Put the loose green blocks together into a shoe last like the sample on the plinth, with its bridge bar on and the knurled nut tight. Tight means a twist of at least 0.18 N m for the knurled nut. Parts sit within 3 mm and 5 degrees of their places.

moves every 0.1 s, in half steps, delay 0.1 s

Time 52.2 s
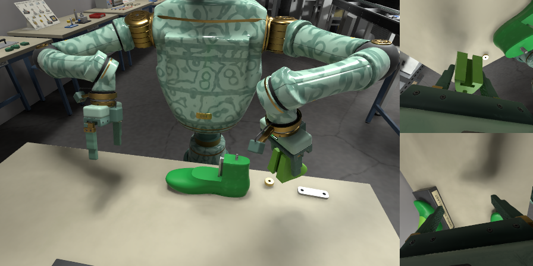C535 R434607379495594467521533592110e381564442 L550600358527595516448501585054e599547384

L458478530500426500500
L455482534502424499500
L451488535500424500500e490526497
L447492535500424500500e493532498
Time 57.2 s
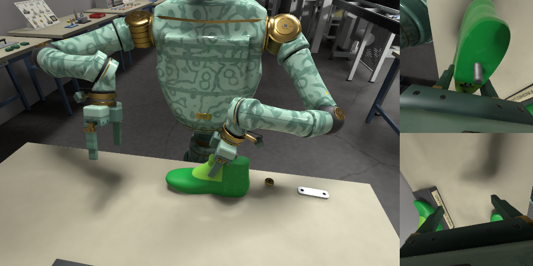C535 R434607379495594467521533592110e381563442 L509629383465593506479499402054e596596400

hold
hold
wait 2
L504488500
L510472498
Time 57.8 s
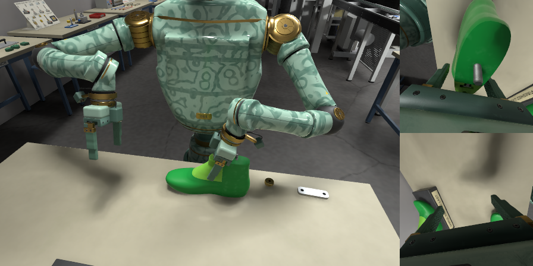C535 R434607379495594467521533592110e381563442 L509629383465593506479499402076e596596400

L518450498
L530434495499500498497
L557432492497500492500
L586438490497502486497
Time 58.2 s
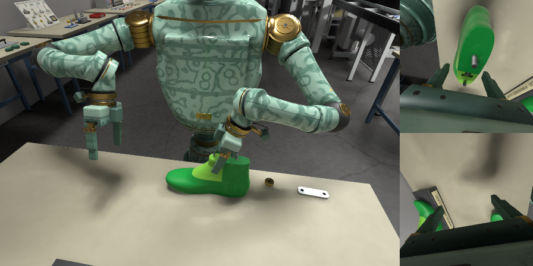C535 R434607379495594467521533592110e381563442 L513620383465593506480498402073e598592397

L614456490496502478500
L630474488494502472496
L638488487493502470500
L643500488495502468496
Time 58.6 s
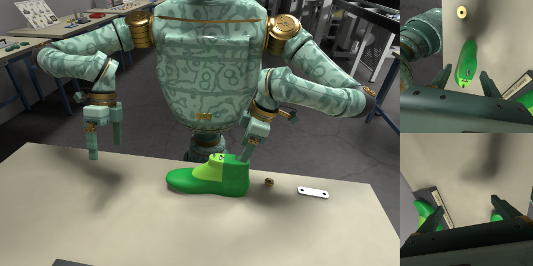C535 R434607379495594467521533592110e381563442 L534611381478598502478498402066e613579398

L641516489494502466500
L637532490494504466496
L624554490494504466500
L608572492494502466497
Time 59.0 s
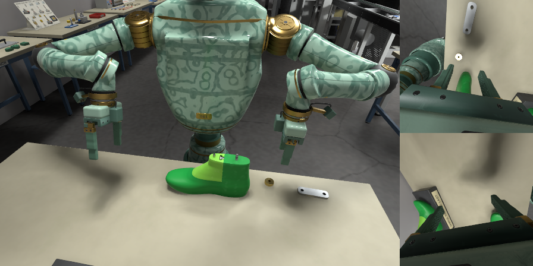C535 R434607379495594467521533592110e381563442 L563614378500600498476498403058e628568408

L585576494493502470500
L563568496494502477500
L544552497496502484500
L529536498498502490500
